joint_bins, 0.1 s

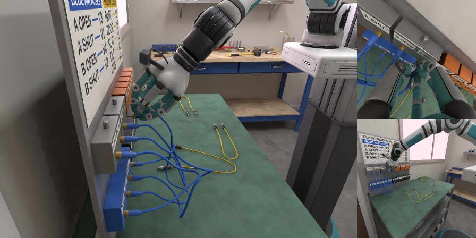R joints -43 56 64 133 -33 -1, 734 483 286, 67 7 -74, -14 -97 -21, 10, tips 0 -12 147, 12 -4 147, 7 10 147, -6 13 148, -14 -7 148. Torso joints 849. Base. Camera 638 1001 520, 1 -90 -45, -100 -1 1

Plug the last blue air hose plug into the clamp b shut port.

128 129 127 129 128 127 0 128 128 128 128 128 128 128 128 128 128 127 127 128 128 128 128 128 128 128
